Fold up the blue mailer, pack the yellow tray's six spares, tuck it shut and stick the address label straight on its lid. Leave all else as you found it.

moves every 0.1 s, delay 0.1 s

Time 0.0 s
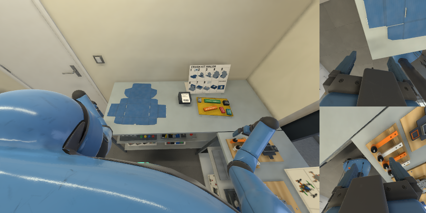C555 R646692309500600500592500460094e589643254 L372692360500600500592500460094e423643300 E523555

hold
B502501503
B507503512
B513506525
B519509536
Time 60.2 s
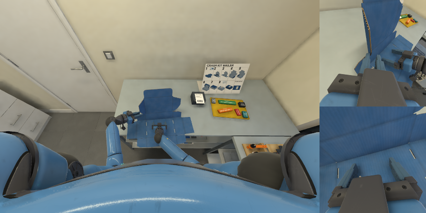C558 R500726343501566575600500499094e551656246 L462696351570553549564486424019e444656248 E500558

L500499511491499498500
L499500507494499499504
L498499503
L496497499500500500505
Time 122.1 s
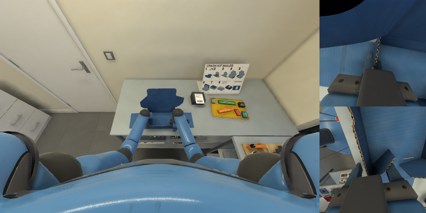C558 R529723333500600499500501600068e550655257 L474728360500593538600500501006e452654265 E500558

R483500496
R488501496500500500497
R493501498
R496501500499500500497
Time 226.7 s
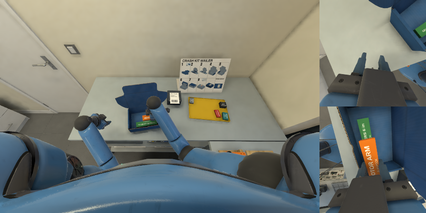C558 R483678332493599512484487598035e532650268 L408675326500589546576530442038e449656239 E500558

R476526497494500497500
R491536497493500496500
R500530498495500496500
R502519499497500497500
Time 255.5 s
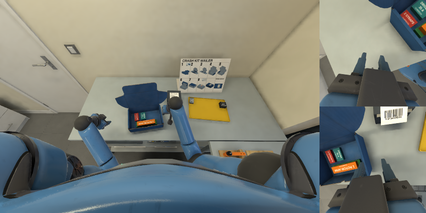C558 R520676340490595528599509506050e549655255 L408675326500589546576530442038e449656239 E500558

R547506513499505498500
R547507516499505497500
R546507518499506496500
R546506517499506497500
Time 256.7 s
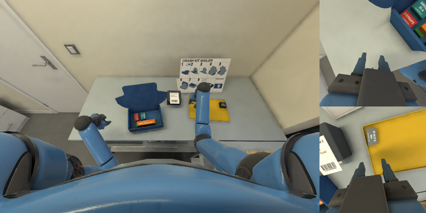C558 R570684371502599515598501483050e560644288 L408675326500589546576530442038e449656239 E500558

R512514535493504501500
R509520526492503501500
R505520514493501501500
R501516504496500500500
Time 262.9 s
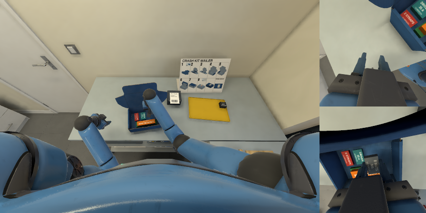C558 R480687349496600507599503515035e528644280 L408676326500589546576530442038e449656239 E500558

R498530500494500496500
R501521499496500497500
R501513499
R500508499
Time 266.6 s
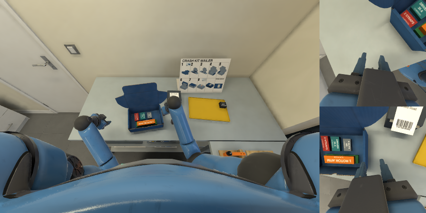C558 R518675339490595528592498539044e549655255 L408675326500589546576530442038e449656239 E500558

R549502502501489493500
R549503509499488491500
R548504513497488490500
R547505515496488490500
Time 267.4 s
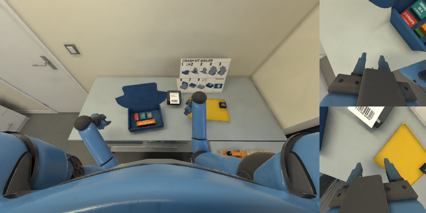C558 R560677348505598521568481571066e555654263 L408675326500589546576530442038e449656239 E500558

R547504515497487489500
R547503515497488489500
R547503515496488490500
R547504514496488491500
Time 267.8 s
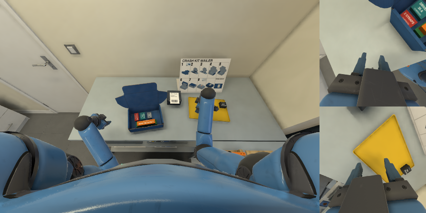C558 R581679354515597518550477584066e559652270 L408675326500589546576530442038e449656239 E500558

R547504513496489492500
R547505514495491493500
R547505516494493494500
R547506517494493495500
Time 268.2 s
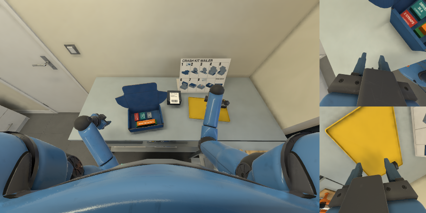C558 R602681360523597513535480592066e566648279 L408675326500589546576530442038e449656239 E500558

R547506517494493495500
R546507516494493495500
R546507515494493494500
R546506516494493494500
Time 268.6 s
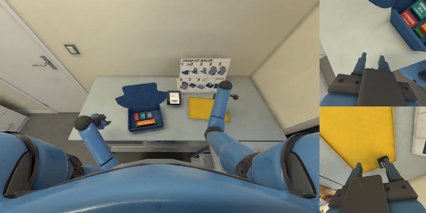C558 R622685366528596506523487596066e574640290 L408675326500589546576530442038e449656239 E500558

R544507516494493495500
R537514514494494497500
R529520511494495499500
R516520506495497500500
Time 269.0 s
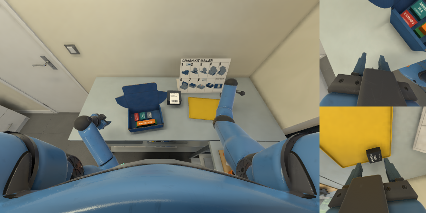C558 R639691372532595499514496599066e584627301 L408675326500589546576530442038e449656239 E500558

R504517501496499501500
R499510499
R499502500
hold
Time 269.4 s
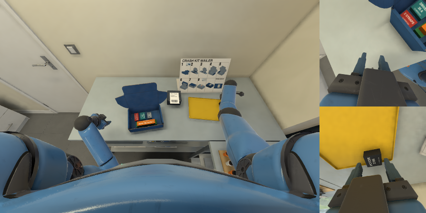C558 R640696372531595496513500599066e586622305 L408675326500589546576530442038e449656239 E500558

hold
hold
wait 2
R500499501
hold
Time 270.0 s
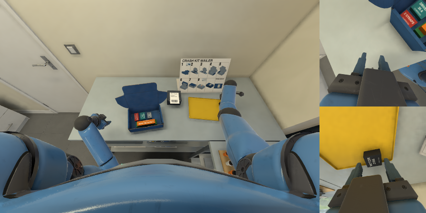C558 R640696372531595496513500599066e586622305 L408675326500589546576530442038e449656239 E500558

hold
hold
R500503500
R499506500
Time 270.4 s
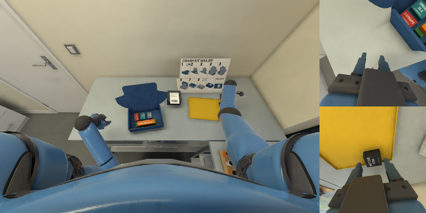C558 R640696372531595496513500599066e587622306 L408675326500589546576530442038e449656239 E500558

R499509501
R499512502
R499511501
R499507500
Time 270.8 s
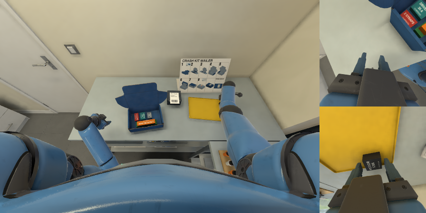C558 R640700373531595496513500599066e588618308 L408675326500589546576530442038e449656239 E500558

R500504500
hold
hold
hold
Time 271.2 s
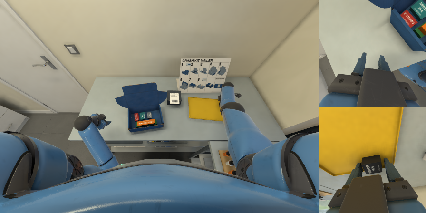C558 R640702373531595496513500599066e588616309 L408675326500589546576530442038e449656239 E500558

R500500499500500500479
hold
hold
hold
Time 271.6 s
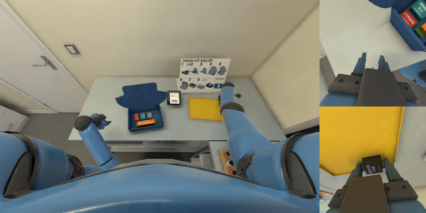C558 R640702373531595496513500599051e588617309 L408675326500589546576530442038e449656239 E500558

hold
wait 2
R499499500500500500496
hold
hold
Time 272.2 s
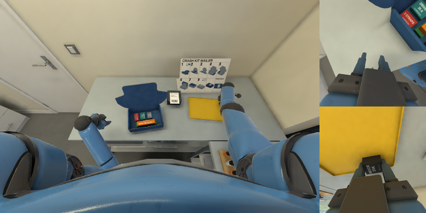C558 R640702373531595496513500599049e588617309 L408675326500589546576530442038e449656239 E500558

hold
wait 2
R500493500
R499485500
R493479497
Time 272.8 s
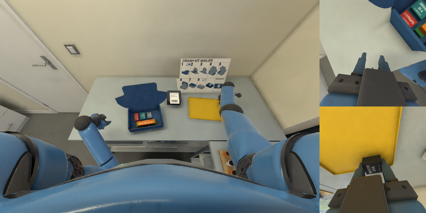C558 R639699373531595496513500599049e587620307 L408675326500589546576530442038e449656239 E500558

R487474494501499501500
R478476489502499501500
R467482485503499501500
R461488482504499502500
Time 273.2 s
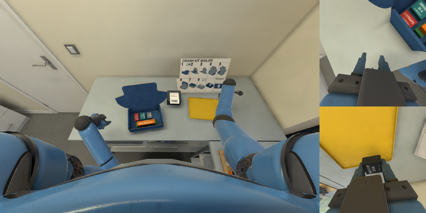C558 R630689369530595500511496599049e579634296 L408675326500589546576530442038e449656239 E500558

R460489481504499502500
R459489481504499502500
R458489481504499503500
R459489482503499503500
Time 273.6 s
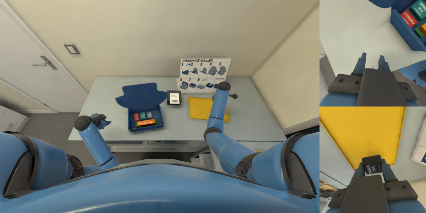C558 R612684361527596508510489599049e569645283 L408675326500589546576530442038e449656239 E500558

R460489482503499502500
R460489482504499502500
R460489483504498502500
R459491485504498502500
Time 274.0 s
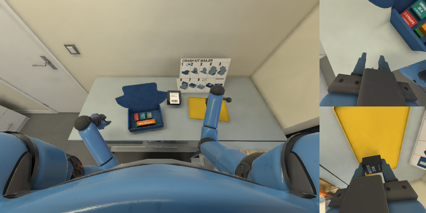C558 R594678353524596514508483598049e562651273 L408675326500589546576530442038e449656239 E500558

R457494488503498502500
R455496491503498502500
R454497493503498502500
R454497494503498502500
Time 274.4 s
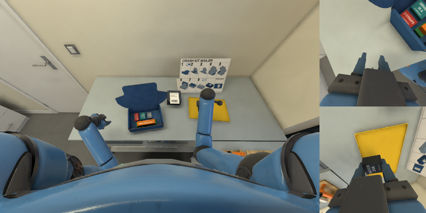C558 R575676349521596520505479598049e556653265 L408675326500589546576530442038e449656239 E500558

R455496495503498502500
R455497494503498502500
R455498493503498501500
R455498493503498501500
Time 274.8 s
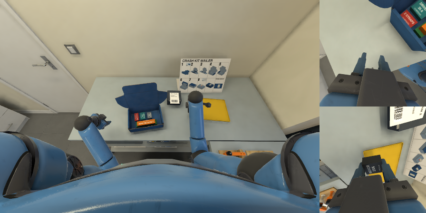C558 R555675346519595525503474596049e552654260 L408675326500589546576530442038e449656239 E500558

R455497493503498502500
R454497494503497502500
R454498495503497502500
R454498497502497501500
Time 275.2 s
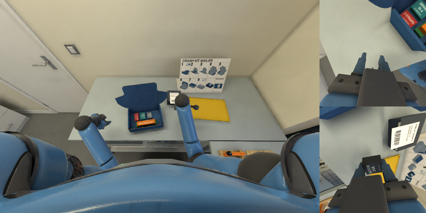C558 R534674344516594530500469595049e548655259 L408675326500589546576530442038e449656239 E500558

R454499500500497500500
R454500502498496499500
R454501503497496498500
R454502503496496498500
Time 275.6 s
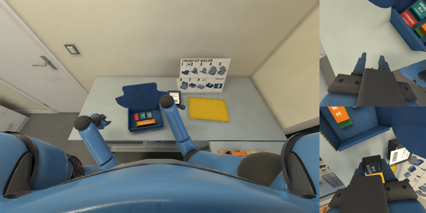C558 R514674344517594530494471596049e541653265 L408675326500589546576530442038e449656239 E500558

R455502503496495498500
R457503505495495498500
R458504508494496496500
R469512510491497495500
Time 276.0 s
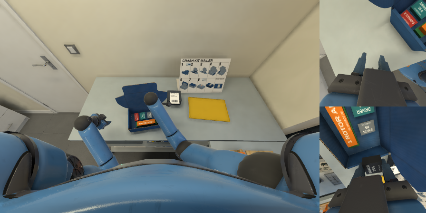C558 R495675347520595523487479597049e529647274 L408675326500589546576530442038e449656239 E500558

R485524511489499494500
R497534509490500494500
R501538503492500495500
R502533500494500497500
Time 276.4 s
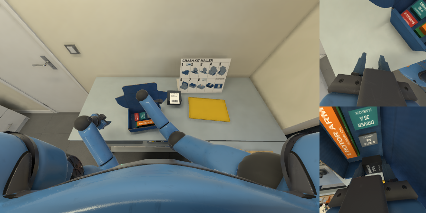C558 R491689350529595508485496599049e523641282 L408676326500589546576530442038e449656238 E500558

R501522499496500498500
R500514498
R500509499
R500509499
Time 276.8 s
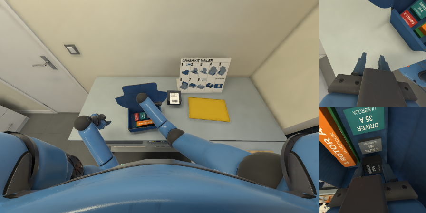C558 R491697350531595505485500599049e522640284 L408675326500589546576530442038e449656239 E500558

R501512499
R501512500
R500509500
R499505500
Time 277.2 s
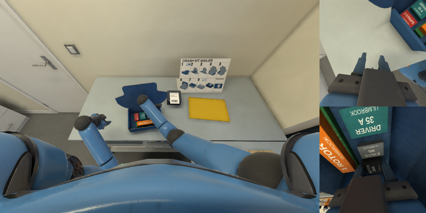C558 R491702350531595505485500599049e522640284 L408675326500589546576530442038e449656239 E500558

hold
hold
R500501500500500500515
R500501500500500500506
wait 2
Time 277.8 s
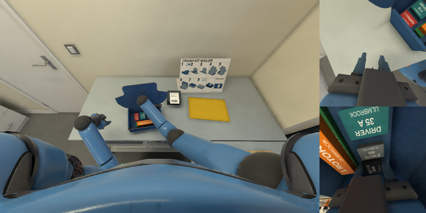C558 R491702350531595505485500599049e521639284 L408675327500589546576530442038e449656239 E500558

hold
hold
hold
hold
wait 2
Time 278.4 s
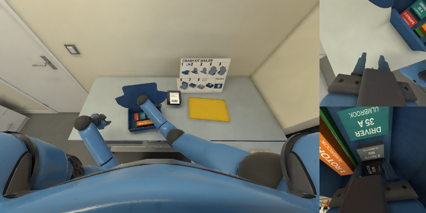C558 R491703350531595505485500599055e522639284 L408675326500589546576530442038e449656239 E500558

R500497500 L500497500
R500491500e500493500 L500491500e500493500
R500484500e500484500 L500484500e500484500
R500478500e500479500 L500478499e500479500
R500474499e500479500 L500474499e499479502
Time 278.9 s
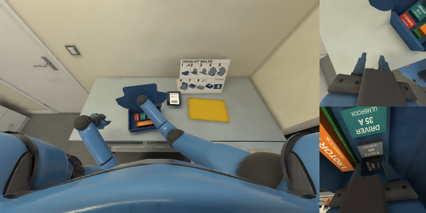C558 R491702350531595505485500599055e522638284 L408675326500589546576530442038e449655239 E500558

R500476499e500480500 L500476500e499479501
R500479500e500480500 L500479500e500480500
R500480500e500480500 L500480500e500480500
R500480500e500480500 L500480500e500480500
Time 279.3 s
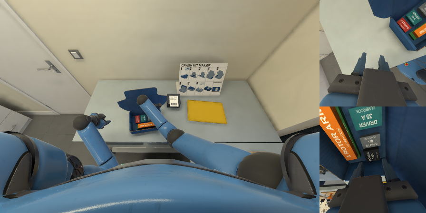C558 R491701350531595505485500599055e522638284 L408673326500589546576530442038e448655240 E500558

R500480500e500480500 L500480500e500480500
R501482500e500480500 L501482500e501480499
R501487500e500480501 L501487500e502480497
R500494500 L500494499
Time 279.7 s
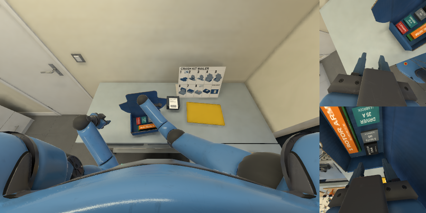C558 R491701350531595505485500599055e522639284 L408674327500589546576530442038e449655239 E500558

hold
L500500500
hold
hold
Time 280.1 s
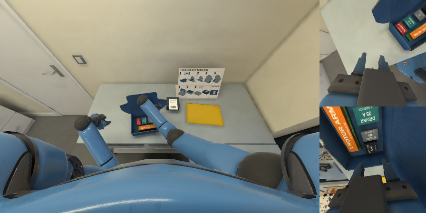C558 R491702350531595505485500599055e522639284 L408675326500589546576530442038e449656239 E500558

R504497499500500501500 L501500502499502500494
R509495499501499503477 L502501503498505501500
R516491501502499506500 L503502506496509502500
R521487502502499507500 L504504509495512502500
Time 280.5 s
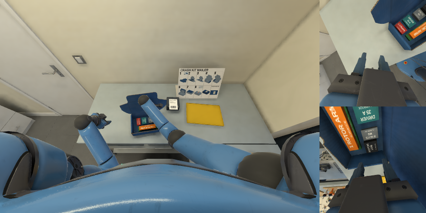C558 R494701350527596506484498599055e526643281 L409676327502590544573529438032e447656241 E500558

R524486502502499508500 L505505510494514503500
R525486503502499509500 L505505510493514503500
R526487504501500509500 L504505510493514503500
R525487506500500508500 L503505510493515503500
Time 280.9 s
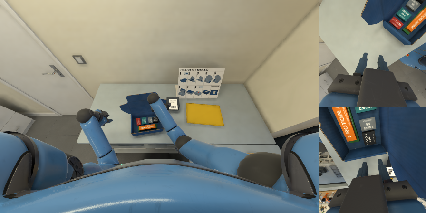C558 R504694351514599510483493598032e536648276 L411678332506594534557525421032e442656249 E500558

R524488509497500507500 L503505510493515503500
R523489512493500507500 L503505511494514503500
R522490514491501506500 L504505511494514503500
R521490514491501506500 L504505511493515502500
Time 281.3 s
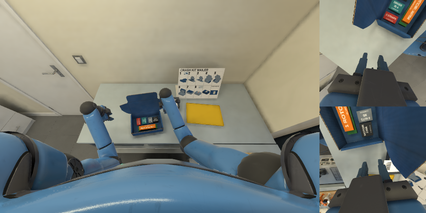C558 R515689355503600503484497599032e540646281 L412681337508597523536519409032e439655258 E500558

R521490516491501506500 L503504512493515502500
R519489518491501506500 L503503514493514502500
R513490522493501504500 L504504521492511501500
R504493525496500503500 L504504527492508500500
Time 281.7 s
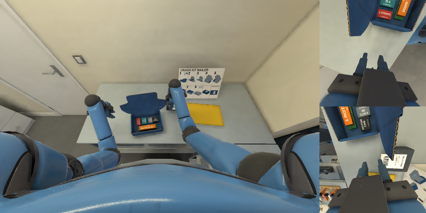C558 R523685363493599490486509599032e543640294 L414683343509599510515509402032e436652269 E500558

R491496523 L507503531493505499500
R481498518 L512502531494501499500
R474499508 L521500522496500499500
R473499499500500500500 L528499511498500499500
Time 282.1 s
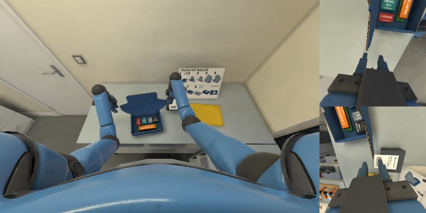C558 R519684372492599487485512598032e540633301 L418684356510599499509498400032e435646282 E500558

R480499495 L525498504499500499500
R487498496 L516498501
R494499498 L508500500
hold
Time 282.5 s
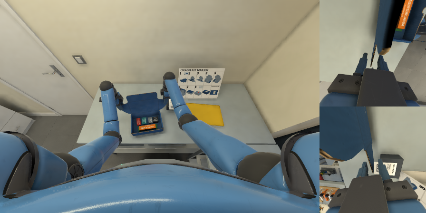C558 R510683371492599487485512598032e537632302 L427684358511599497509496400032e437646284 E500558

L500500501
hold
R500500499
hold
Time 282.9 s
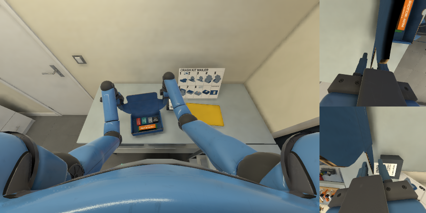C558 R510684371492599487485512598032e537632301 L428684358511599497509496400032e437646284 E500558

L500499499
L500499499
hold
hold
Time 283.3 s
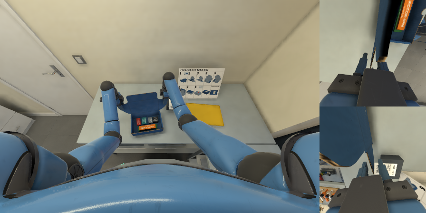C558 R510684371491599487485512598032e537632302 L428684358511599497509496400032e437646284 E500558

R500500500500500500474 L500499500500500500474
hold
hold
hold
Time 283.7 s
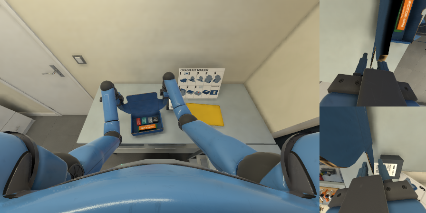C558 R510684371491599487485512598031e537632302 L428684358511599497509496400023e437646284 E500558

hold
hold
hold
hold
L500500500500500500497
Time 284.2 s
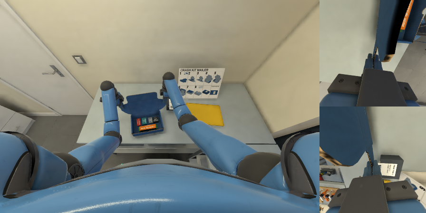C558 R510684371492599487485512598007e537632302 L428684358511599497509496400007e437646284 E500558

hold
hold
hold
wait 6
R501500498501503500500 L500500499501497501500
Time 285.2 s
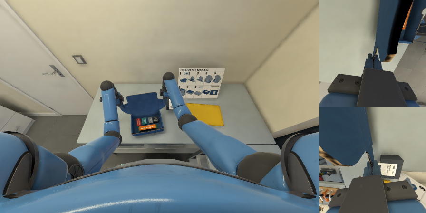C558 R510684371492599487485512598007e537632302 L428684358511599497509496400006e437646284 E500558

R501499495502506500500 L500499496502493501500
R502499492504510500500 L501499492503489501500
R502499489505513499500 L502499490503486501500
R501500488504515499500 L503500488503484501500
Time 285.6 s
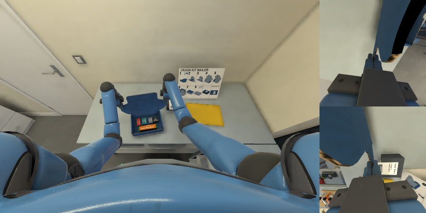C558 R511683368491599493496507600007e538637295 L428683356510600501521499402006e438649279 E500558

R500500488504516500500 L503500488503484501500
R499500489504517501500 L504500489503484500500
R499500489504517501500 L504501490503483500500
R498500489504516501500 L505501490503483500500
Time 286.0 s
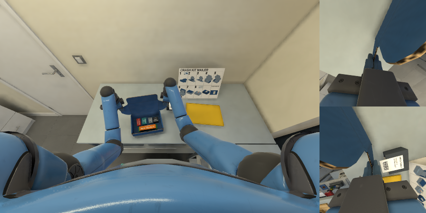C558 R511683363490599502521500598007e540643287 L429683351507599508545504411006e440652271 E500558

R498501489504516501500 L505501489502483499500
R497501489503516501500 L506501490502483498500
R497501490503517501500 L506502491502484498500
R496502490503517502500 L506502492503484498500
